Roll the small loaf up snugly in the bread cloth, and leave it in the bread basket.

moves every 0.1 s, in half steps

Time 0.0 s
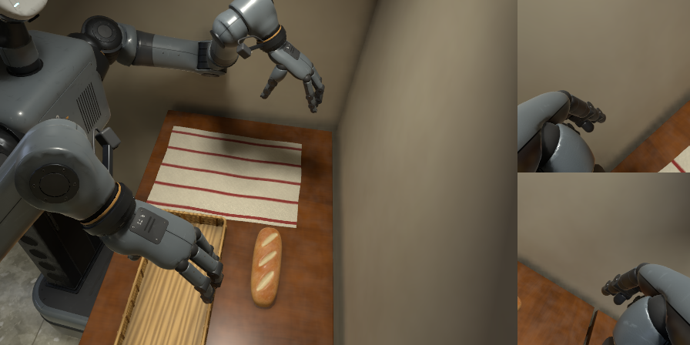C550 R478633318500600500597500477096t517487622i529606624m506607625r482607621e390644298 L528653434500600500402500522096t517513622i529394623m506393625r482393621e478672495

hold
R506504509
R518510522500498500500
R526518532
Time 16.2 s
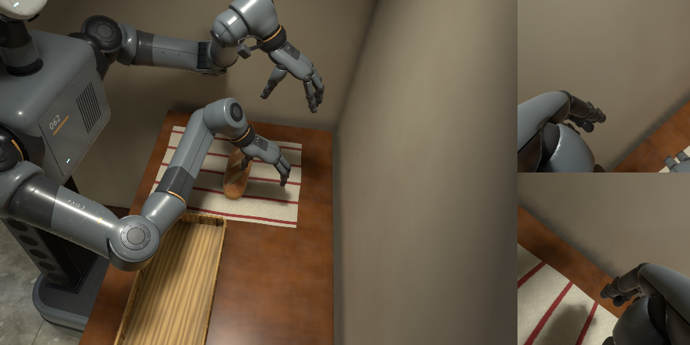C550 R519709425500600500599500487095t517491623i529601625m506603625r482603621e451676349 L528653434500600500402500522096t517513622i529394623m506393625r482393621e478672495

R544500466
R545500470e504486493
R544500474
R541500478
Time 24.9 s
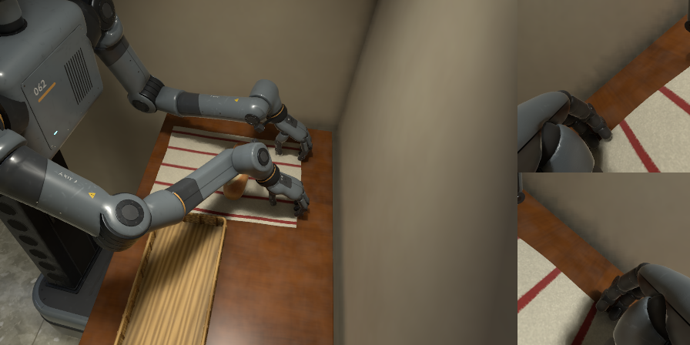C550 R535732416501600500600499493048t517515624i526579625m506579625r484580621e446667355 L541731464500600500401500516049t517486624i526421625m506421625r484420621e431699486

L500506500
R500506500t500499499 L500508500
Rm500500499
hold
R500506500 Lt499499500
Ri500499499
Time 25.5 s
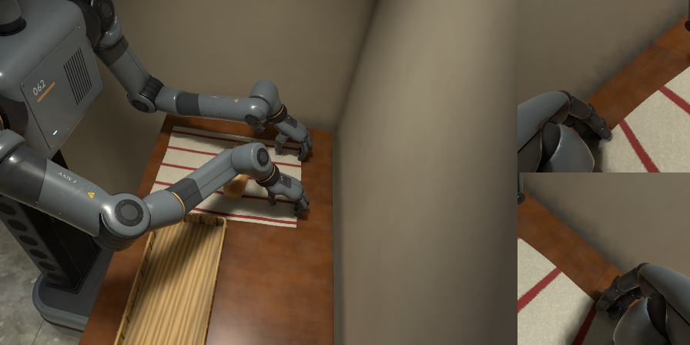C550 R535732416501600500600499493049t517514623i526579624m506579624r484580621e446667355 L541731464501600500401501516048t517486624i526421625m506421624r484420621e431699486

R500508500t500500501m500500501
Ri500499500 L500508500
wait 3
Rt500505500i500495500m500495500r500495500 Lt500495500i500505500m500505500r500505500
R500506500
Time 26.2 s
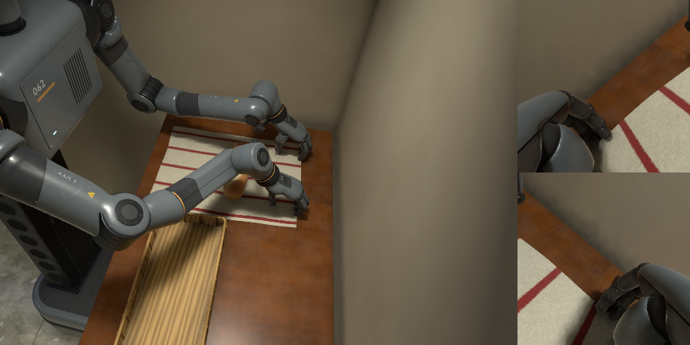C550 R535732416501600500600499493047t517515624i526578625m506578624r485579621e446667355 L541731464501600500401501516047t516485624i526422625m506422624r485421621e431699486

Ri500495500m500495500r500495500 Lm500505500r500505500
Rt500505500i500495500m500495500r500494500 Lt500495500i500505500m500505500r500505500
R502508498i500495500m500495500r501494500 Li500505500m500505500r500505500
Rt500505500i500495500m500495500r501494500 Lt501495500i499505500m500505500r500505500
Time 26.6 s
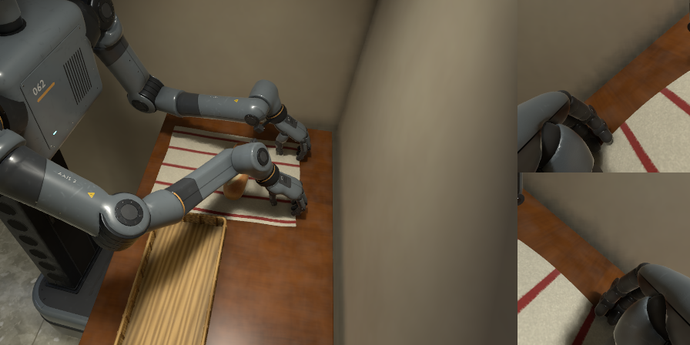C550 R535732417501600500600499493038t516518624i526572625m506572624r485572621e446667355 L541731464501600500401501516039t516483624i526426625m506428624r485427621e431699486

Rt501506500i500495500m500495500r501494500 Lt501495500i499506500m500505500r500505500
R502506498i500495500m500495500r501494500 Lt501494500i499506500m500505500r500505500
Rt501507499i500495500m500495500r501494500 Lt500494500i499506500m500505500r500505500
Rt500507499i500495500m500495500r501494500 Lt500493500i499506500m500505500r500505500
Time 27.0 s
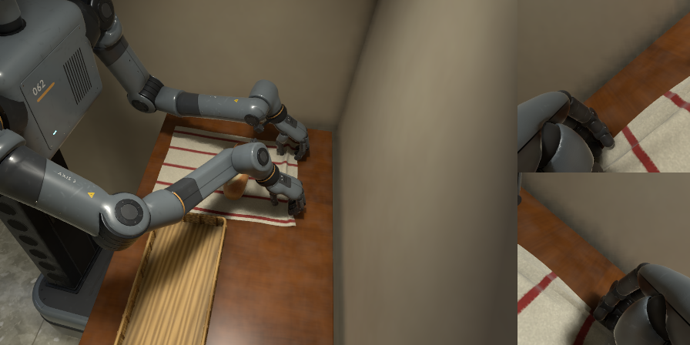C550 R535732417501600500600499493028t517522624i525566625m506565624r486564621e446667355 L541731464501600500401501516029t517479624i525433625m506435624r486434621e431699486

R502508498t500507500i500495500m500495500r501494500 Lt500493499i499506499m500505500r500505500
Ri499494500m500495500r501494500 Lt500492499i499507499m500505500r500505500
Rt500505500i499494500m500495500r501494499 Li499506500m500505500r500506500
Rt500507500i499494500m500495500r501494499 Lt500494500m500505500r500506500
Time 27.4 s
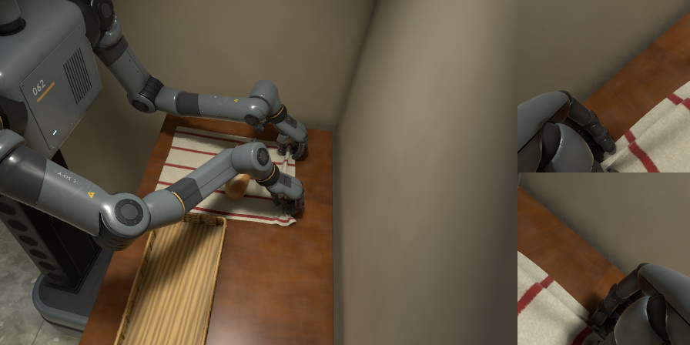C550 R535732417501600500600499493016t516527624i525560625m506559624r487556621e446667356 L541731464500600500401500516016t516473624i525440625m506441625r486441621e431699486

Rt500507499i499494499m500495500r501494500 Lt500494500i500505500m500505500r501506500
R501508496t501507499i499493499m500495500 Lt500495500i499506500m500505500r501506500
Rt501507500i499494500m500495500r500495500 L500508502t500494500i499506500m500505500r501506500
Ri500495500m500495500 Lt500493500i499506500m500505500r501506500
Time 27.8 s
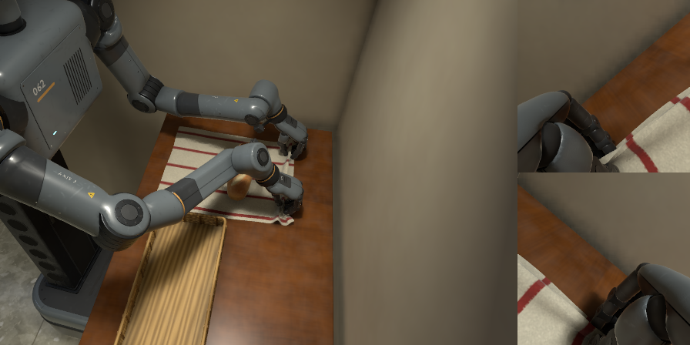C550 R535732417501600500600499493003t517534624i524553625m506553625r487550621e446667355 L541731464501600500401501516005t516467624i524445625m506447625r487448621e431699486

Rt500505500i500494499m500495500 Lt500494500i499507499m500505500
Rt500507500m500495500 Lt500493500m500505500
Rt500506498i500497499m500499499 Lt500496499i500504499m500501500
Rt501511497i500494498m500497498 Lt501490497i500506498m500503498
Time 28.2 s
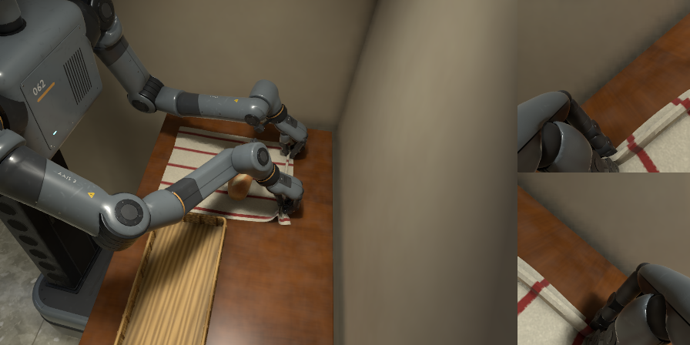C550 R535732417501600500600499493000t517535625i524550625m506550625r487548621e446667355 L541731464501600500401501516000t516465625i524449625m506450625r487452621e432699486

Rt501516495i499491497m500495498 Lt501485496i499508497m500505498
Lt501484495i499509497m500505498
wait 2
R499500496t502518494i499490496m500495497 L497502504t502482494i499510496m500505497
R499492496498500498500t503524491i499487494m500493496 L494494507500500498500t503475491i499513494m500507496e494500519
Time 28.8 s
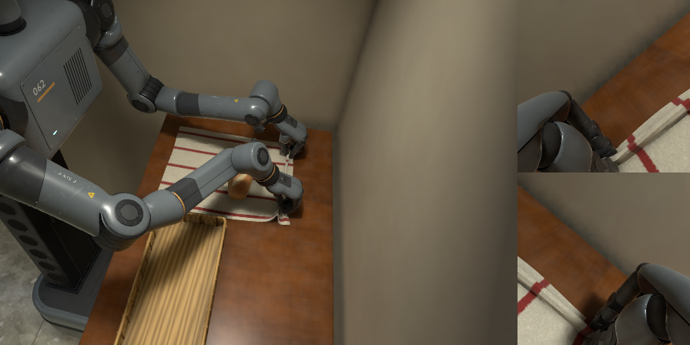C550 R535731417501600500600499493000t517536625i524550625m506550625r487548621e446667355 L541731464500600500401500516000t516465625i524450625m506451625r487452621e431700486

R496484497499500496500t503526490i499485494 L494486507t503473490i499514494e494498529
R495478497499500496500 L493480507501500496500i499514494
R493474496499500494500 L491474506501500494500
R490474498497500493500 L489474506499500494500
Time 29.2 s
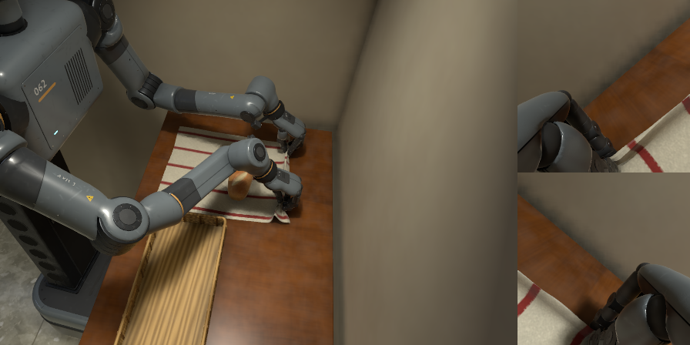C550 R534727417504600500600496493000t517536625i524550625m506549625r487548621e445667352 L539727465503600500401503516000t516465625i524451624m506451625r487452621e429700490

R489472496498500491500 L489472506500500492500
R487472495498500489500 L486470507500500490500
R482472496498500489500 L484468507498500489500
R480472498498500487500 L482468507498500487500e472504515
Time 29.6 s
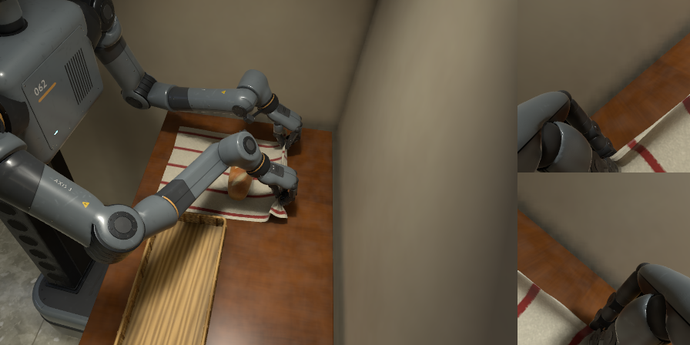C550 R531721417512599499599488494000t517536625i524550625m506549625r487548621e444667348 L536721465510599499402510517000t516465625i524451624m506451625r487452621e425701491

R480472500498500487500 L478470506498500487500
R478474499498502487500 L476474505498500487500
R474476499498500487500e492498480 L474476507498500487500
R472478498498500487500 L470476506498500487500
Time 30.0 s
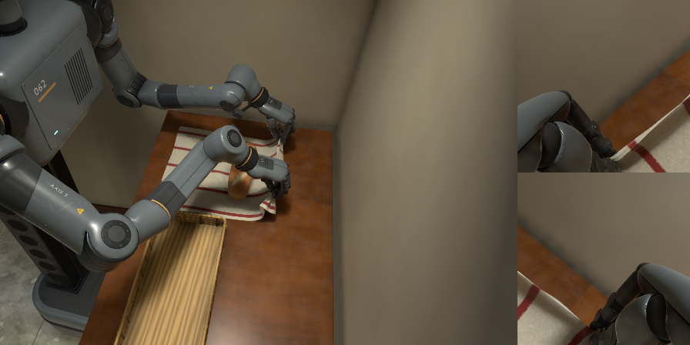C550 R526715418521598499598479494000t517536625i524550625m506549625r487548621e442667344 L532715466519598497403519516000t516465625i524451624m506451625r487452621e418702493

R469478500498500487500 L468476508498500487500
R469480500498500489500 L468478508498500487500
R469484500498500489500 L470482508498500487500
R469490500498502487500 L472486507498500489500
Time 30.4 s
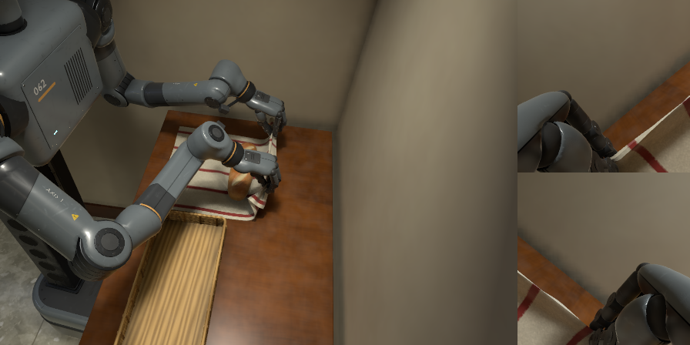C550 R521711418529596498596471494000t517536625i524550625m506549625r487548621e439668340 L526711466527596496405528516000t516465625i524451624m506451625r487452621e408702494

R472494498498502487500 L472490507498500489500e457498510
R474494499498500489500 L470492506498500487500e455496519
R473494501498500491500 L472494507498500489500e457492522
R475496501498500491500 L474496507500500492500e461490519
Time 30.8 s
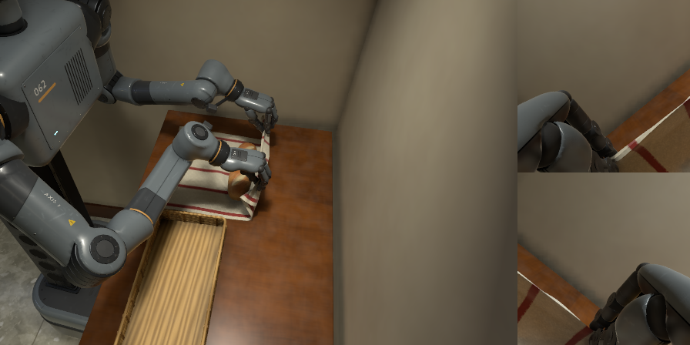C550 R514709419537593497593463494000t517537625i524550625m506549625r487548621e436671339 L519709467536593494408536516000t516465625i524451624m506451625r487452621e399701497

R478498498498500491500 L478496506500500492500
R480500496500500492500 L481498504500500492500
R489500496 L487498503
hold
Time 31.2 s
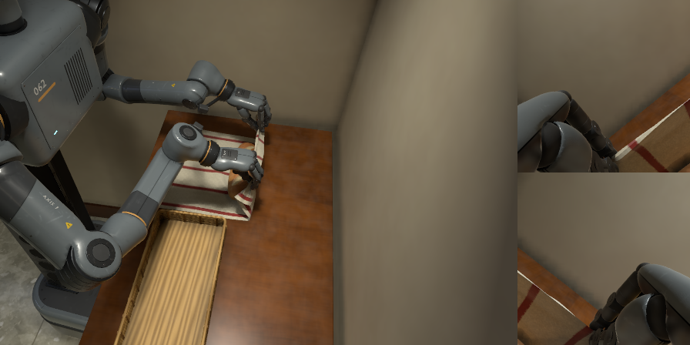C550 R510709419542591498590458494000t517537625i524550625m506549625r487548621e435672337 L515708468541591494410541515000t516465625i524451624m506451625r487452621e392700497

hold
hold
hold
hold
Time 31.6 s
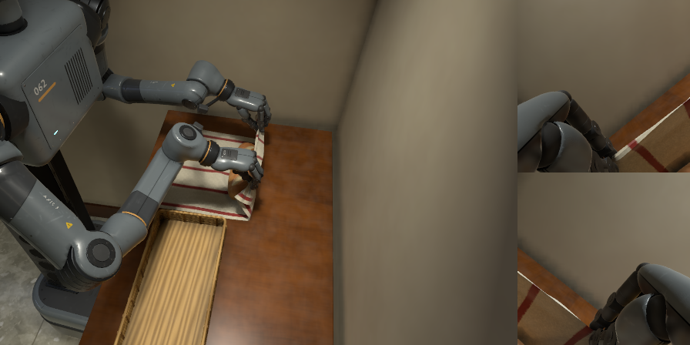C550 R510709419542591498591458494000t517537625i524550625m506549625r487548621e434672337 L515708468540591493410541515000t516465625i524451624m506451625r487452621e392700497

R492500498498502498500 L493500503501500496500
R485500501497502495500e500500500 L485502503499498494500
R483502503497502495500 L481502502499498494500
R484500501497502493500 L482502500499500494500
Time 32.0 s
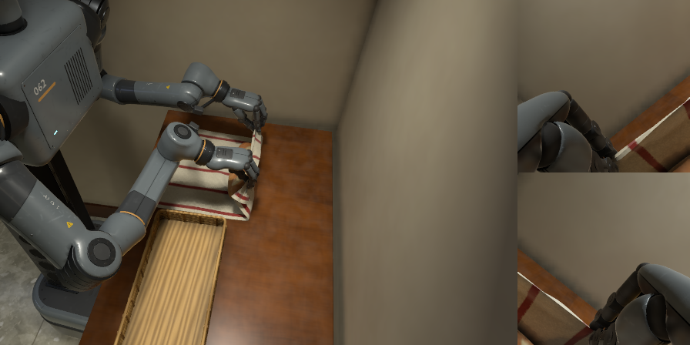C550 R508709420545589496589455494000t517537625i524550625m506549625r487548621e434672338 L513709468544590493412544514000t516465625i524451624m506451625r487452621e388699496

R490502500 L490502500
hold
hold
R500500500
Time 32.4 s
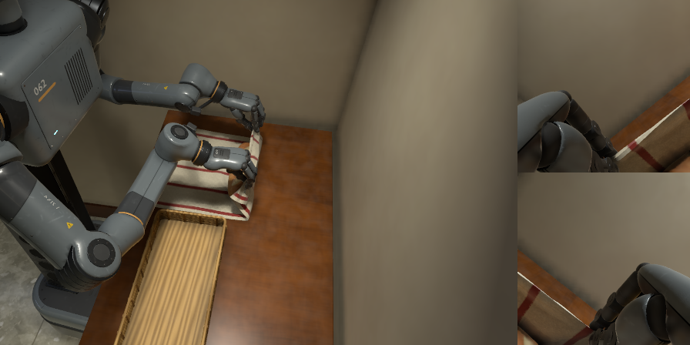C550 R507709420546589495588454494000t517537625i524550625m506549625r487548621e434673338 L512709468545589493412545515000t516465625i524451624m506451625r487452621e386699496

hold
R500500498 L500500500
R503500496 L503500496 B499500501
R507500495 L507500495 B497500502
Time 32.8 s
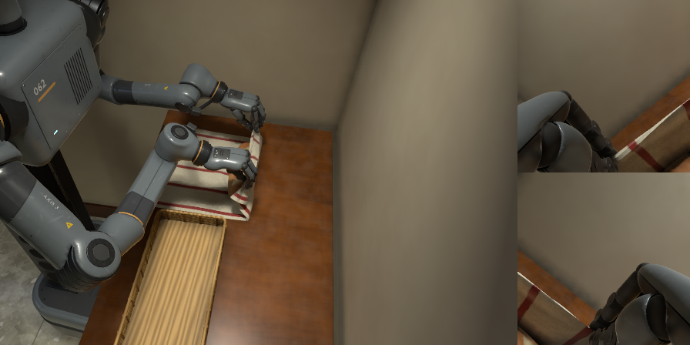C550 R507709420546589495589454494000t517537625i524550625m506549625r487548621e434673338 L512709467545589493412545515000t516465625i524451624m506451625r487452621e386699496

R509500496 L509500496 B495500503
R509498494 L511498496 B494500504
R512498492 L513498495 B493500506
R516500491500502500500 L518500491500502500500 B492500507
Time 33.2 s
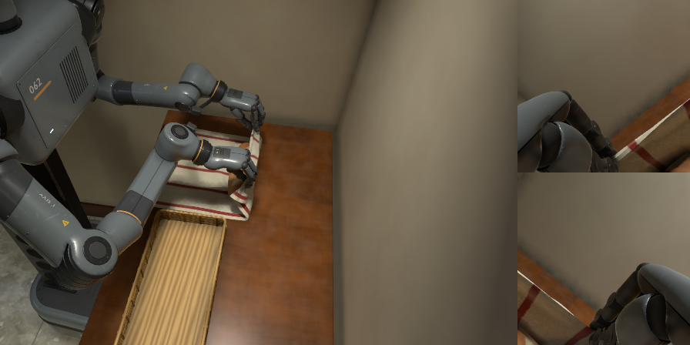C550 R507709421546589496589454495000t517537625i524550625m506549625r487548621e432672338 L512709468545589494412545514000t516465625i524451624m506451625r487452621e386700496

R518500490 L521502488 B490500507
R519500486500502500500 L523498486500502500500 B489500507
R520498482500502500500e506490493 L526498483498504500500 B488500508
R522498480500504500500 L529498479 B487500509
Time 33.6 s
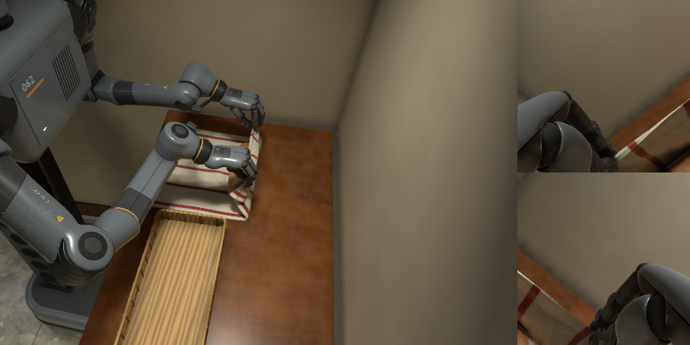C550 R507709422546589496589454495000t517537625i524550625m506549625r487548621e431671340 L512709469545589493412545513000t516465625i524451624m506451625r487452621e386702497

R527500479 L531500480500502500500 B486500510
R529500477500504500500 L533500478500504500500 B485500511
R527500477500504500500 L533500476500504500500 B484500511
R528500475500504500500 L535498477500504500500 B484500511
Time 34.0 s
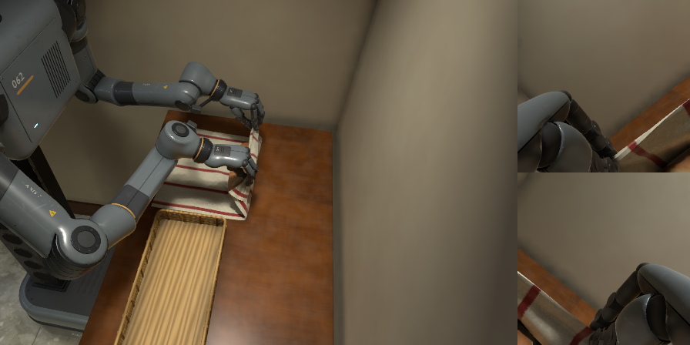C550 R507709422545589496589454495000t517537625i524550625m506549625r487548621e428670342 L511709470544589493412545513000t516465625i524451624m506451625r487452621e386703497

R530498473500504500500e504488493 L536498475500504498500 B484500511
R532498474500504500500 L538498473500504498500 B484500511
R532500472500504500500 L539500471500504500500 B483500511
R530500472500504500500 L538500473500504500500 B483500512
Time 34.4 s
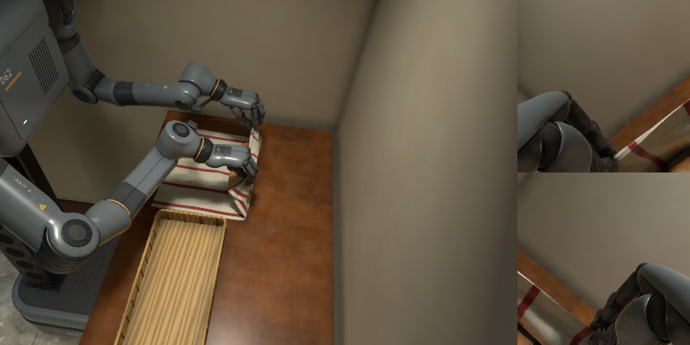C550 R507709422545589496589455495000t517537625i524550625m506549625r487548621e424668344 L511709470545589494412545513000t516465625i524451624m506451625r487452621e386703497

R528498473500504498500 L536498473500504500500 B483500512
R530498473500504498500 L536498473500506500500 B483500512
R530500473500504500500e505488495 L536500473 B484500511
R528500473500504500500 L536500473500504498500 B485500510
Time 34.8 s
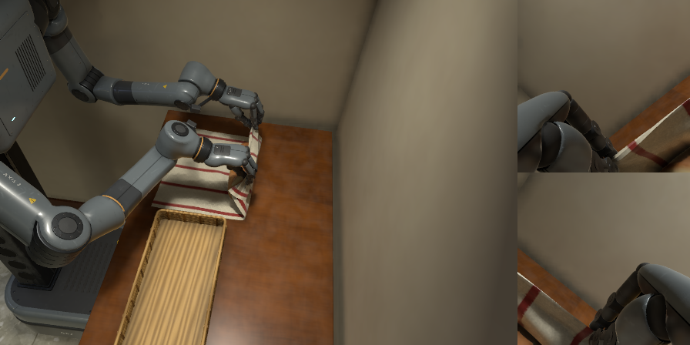C550 R507709423546589497589454496000t517537625i524550625m506549625r487548621e420666346 L511709470545589494412545513000t516465625i524451624m506451625r487452621e385702497

R526502473500504500500 L534500474500504498500 B485500510
R526502473500506500500 L532500474500506500500 B486500509
R523498476 L530498475 B487500509
R523498478500504500500 L529498479500504500500 B488500508
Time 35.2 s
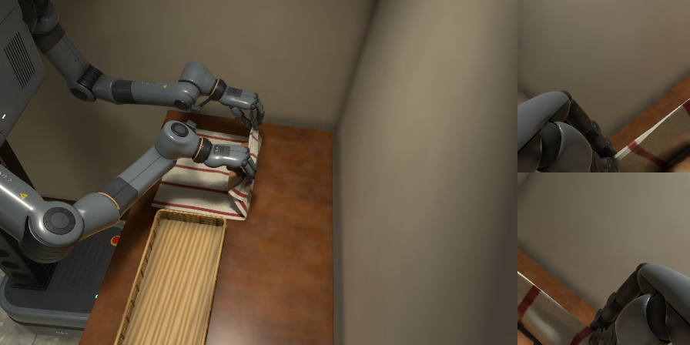C550 R507709422546589496589454495000t517537625i524550625m506549625r487548621e417665348 L511709470545589494412545513000t516465625i524451624m506451625r487452621e385701496

R521500478500504500500 L525500479 B489500508
R517500479 L522500480500504500500 B490500507
R514500480500502500500 L520500482 B491500506
R511500484500504500500 L518498483500502498500 B493500504
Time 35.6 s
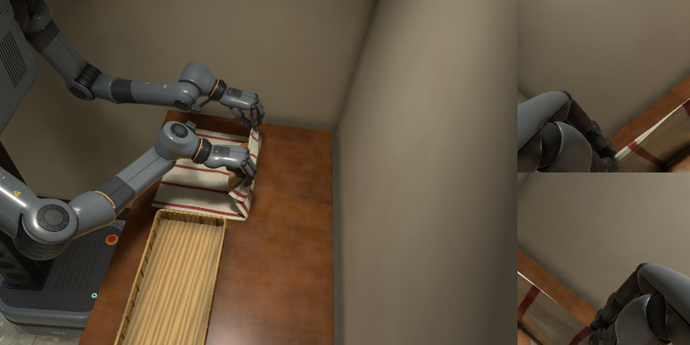C550 R506709422546589496589454495000t517537625i524550625m506549625r487548621e414665349 L511709469544589493412545513000t516465625i524451624m506451625r487452621e385699496

R509500484 L513500484500502498500 B494500504
R509500487500502500500 L511500488500502500500 B495500503
R506500491e503492496 L506500491
R502500492500502500500 L504498493500502500500
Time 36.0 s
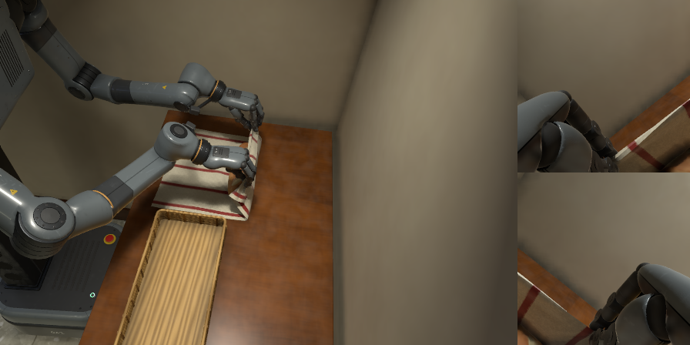C550 R506709421546589496589454494000t517537625i524550625m506549625r487548621e413664349 L511709468545589493412545514000t516465625i524451624m506451625r487452621e384698495

R502500492 L503500495
L503500496
R498498498 L500500498
hold
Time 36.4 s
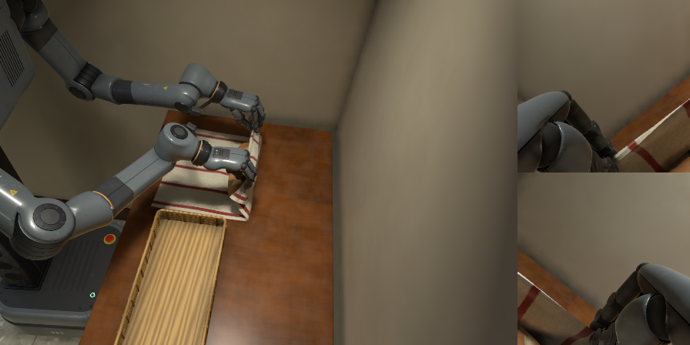C550 R506709420545589496589454493000t517537625i524550625m506549625r487548621e413664348 L512709467545589493412545515000t516465625i524451624m506451625r487452621e385698495

hold
hold
L500500500
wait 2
R494500501500500498500 L494500501500500498500
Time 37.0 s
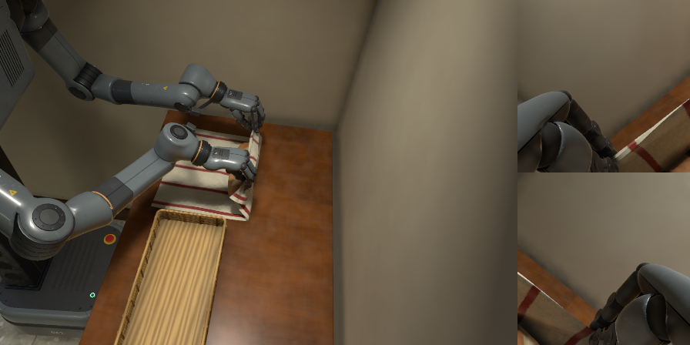C550 R506709420546589496589454493000t517537625i524550625m506549625r487548621e413664348 L512709467545589493412545515000t516465625i524451624m506451625r487452621e385698495

R487502503501500496500 L487500502499500496500e485504513
R483506505499500494500 L481502502499500494500
R478506506500498492500 L479504502498500491500e474508519
R476508507500498490500 L478508499498500491500
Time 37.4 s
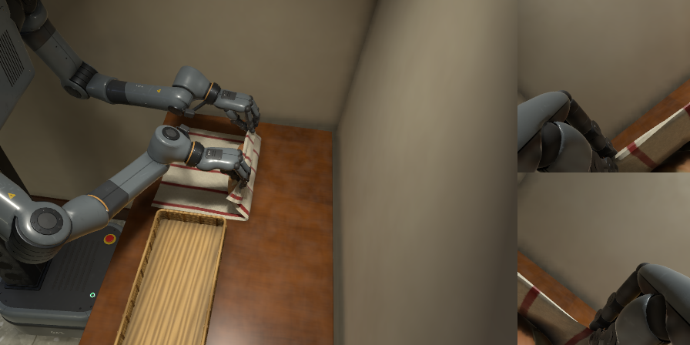C550 R502710421550586496586450494000t517537625i524550625m506549625r487548621e411666347 L508710468549587492415550514000t516465625i524451624m506451625r487452621e381700497

R476510505500500490500 L475510501498500491500m500507497e467508514
R477512503500500488500 L475512501498500489500
R475514503498500487500 L475514501498500487500e462508508
R475516503498500487500 L475514501497500487500m500507496
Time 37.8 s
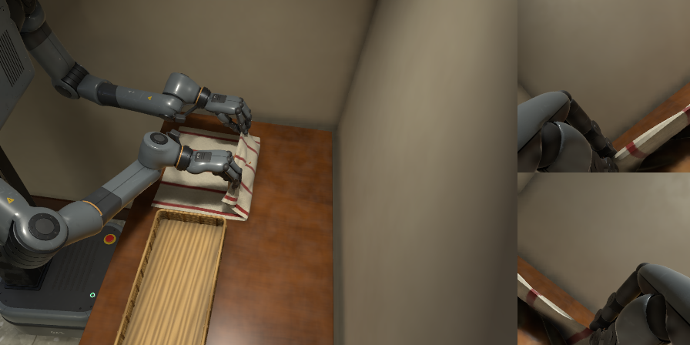C550 R498712421557582496582443494000t516537625i524550625m506549625r487548621e409669347 L503712468555583491418556513000t516465625i524451624m506452625r487452621e373701499

R477518503500500488500 L477518501497502487500e462506498
R479518502500500488500 L479520502497500487500
R481520502498500487500 L479520502498500487500e464506485
R484518501498500487500 L481520502498500487500
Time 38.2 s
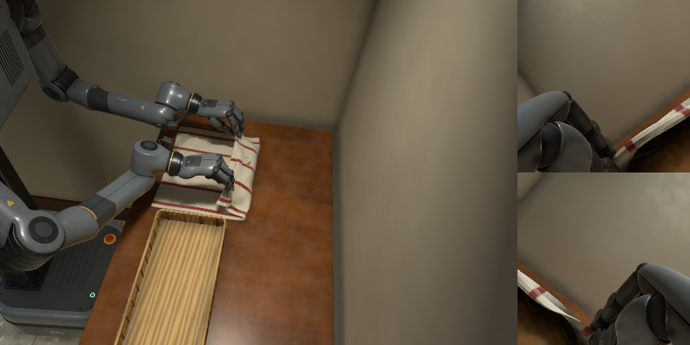C550 R493716422565576495576435494000t516537624i524550625m506549625r487548621e406672347 L498716468564576490425565513000t516465625i524451624m506452625r487452621e365703497

R484518501498500487500 L485520503498500487500
R485518503500498490500 L487518502498500489500
R489516502500498492500 L489516502498500491500
R492510500499500494500 L494510501
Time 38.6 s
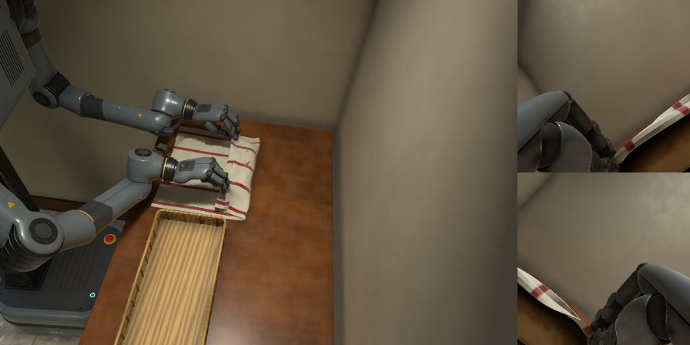C550 R491720422570571495571429495000t516537624i524550625m506549625r487548621e404675348 L496719468569571488430570511000t516465625i524451624m506452625r487452621e360704490

hold
hold
hold
R500500500
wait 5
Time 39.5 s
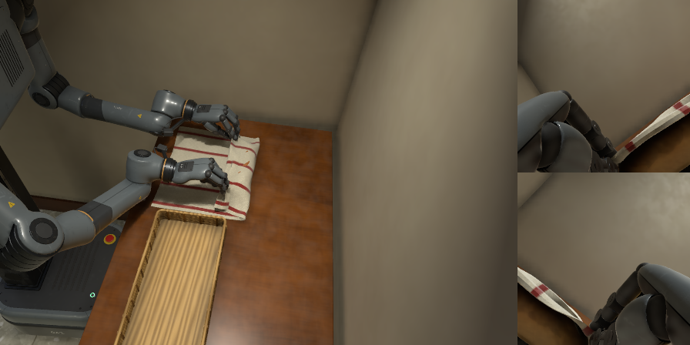C550 R491720422571570495570429495000t516537624i524550625m506549625r487548621e404675348 L496720468569571488430570511000t516465625i524451624m506452625r487452621e359704490

R498504500 L498504500
R498510500 L496510501
R496514501 L494514501
R496516501 L494516501
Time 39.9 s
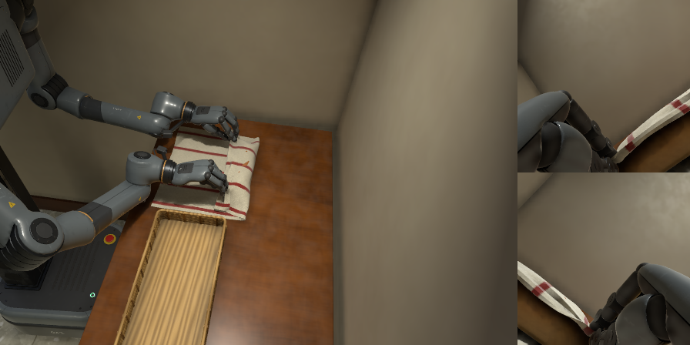C550 R490722422571570495570429495000t516537624i524550625m506549625r487548621e404676349 L495722468569571488430570511000t516465625i524451624m506452625r487452621e358704489

R496516501 L494516501500500498500
R496516501e503502505 L494516501
R496514501 L494516501
R498512502500500502500 L496512501
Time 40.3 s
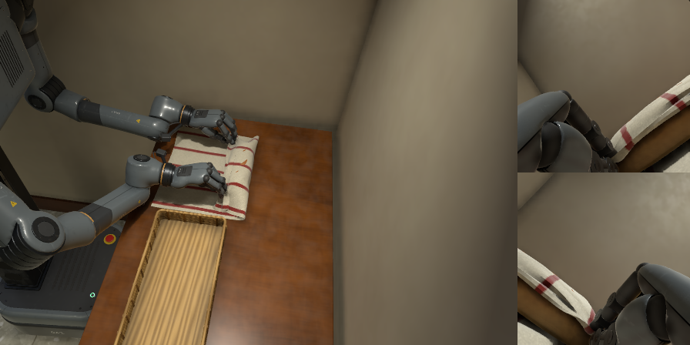C550 R489725423571570495570429495000t516537624i524550625m506549625r487548621e404677350 L494725469570570488430571511000t516465625i524451624m506452625r487452621e357704486

R498510502
L500504500
hold
hold
hold
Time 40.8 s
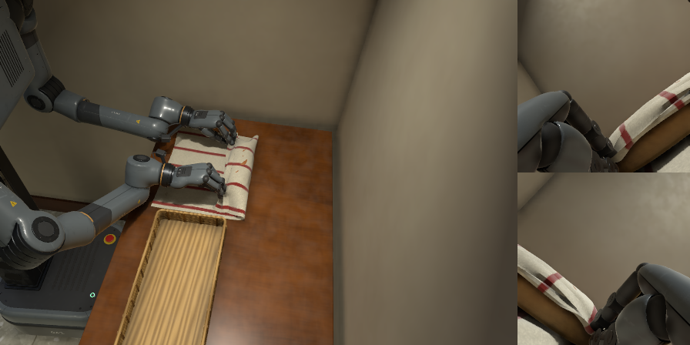C550 R489726423571571495571429495000t516537624i524550625m506549625r487548621e404677350 L493726469570570488430571511000t516465625i524451624m506452625r487452621e357704486

hold
hold
hold
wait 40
R492500498t503522492i499488495m500495497r500502500 L492500500t503476491i499511495m500505497r500499500
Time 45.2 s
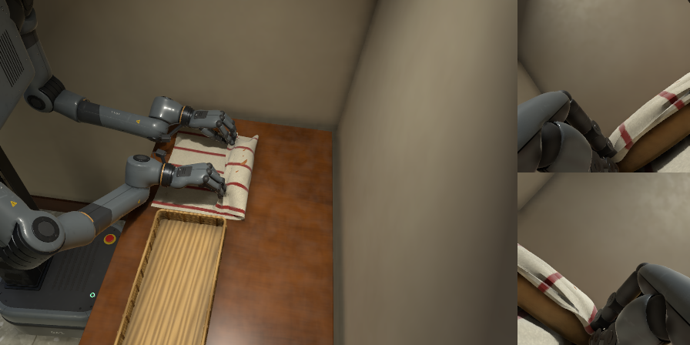C550 R489726423571571495571429495000t516537624i524550625m506549625r487548621e404677350 L494726469570570488430571511000t516465625i524451624m506452625r487452621e357704486

R484500501t502509496i500501500m500504499r499509501 L484500501t502489495i500499499m500495499r499492500
R481498502t501495498i501512500m500513500r499513500 L481498502t501504498i501487500m500484501r499485500
R481496502t500489499i501516500m500513500r498517501 L481498504t501510499i501488499m500486500r498483500
R484496501t500486500i502519500m500514500r499511500 L485496503t500513501i502484500m500486500r499489500
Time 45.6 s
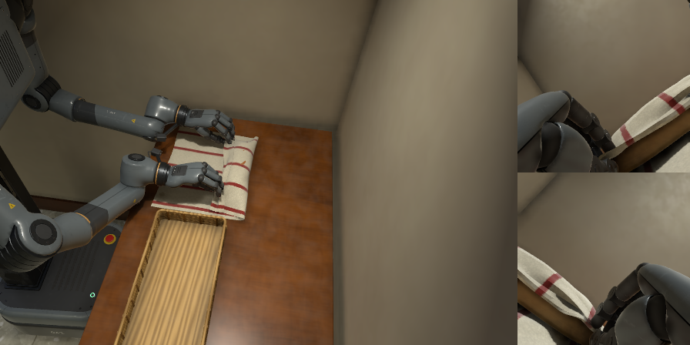C550 R485726423570571495571429495009t517534623i525560625m506560625r486560621e402678349 L490725469570571488430571511009t517466623i525441624m506439625r486439621e353704486

R485496501t500491501i501509500m500508500r499507500 L485496501t500508500i501491500m500493499r499494500
R487496502t500497501i500501500m500504500 L487494502t500503500m500497500
R489494502i500497499 L489492502
R491490502t500501500 L491486502i500501500
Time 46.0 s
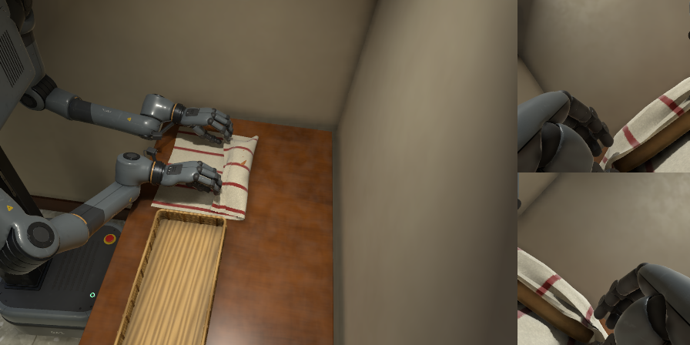C550 R482725424570571495571429495026t517526624i525568625m506567625r486567621e401678348 L487724469570571488430571511025t517474623i525432624m506433625r486433621e350704487

R492486500 L491478502502498500500
R494482499 L493466503502496500500
R495476497e504488491 L493456503502494500500
R495474497 L495450503504494501500
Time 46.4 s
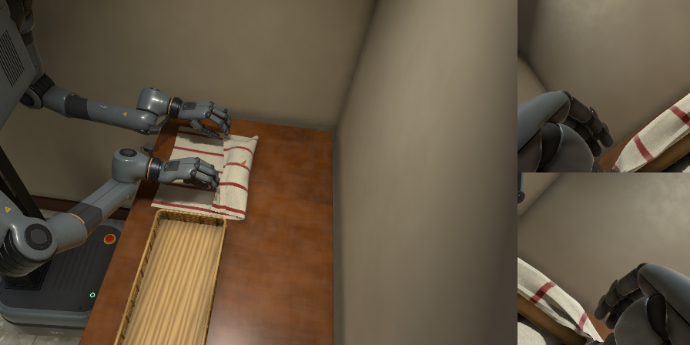C550 R481721423570571495571429495025t517526624i525567624m506567625r486567621e401677346 L485717470570571491430571510025t517474623i525433624m506433625r486433621e348703489

R496472499 L499450504504494499500
R498474500500500502500 L503450505502494500500e507502516
R500478500 L505452503
R502480502500500502500 L509452504502496500500e521500537
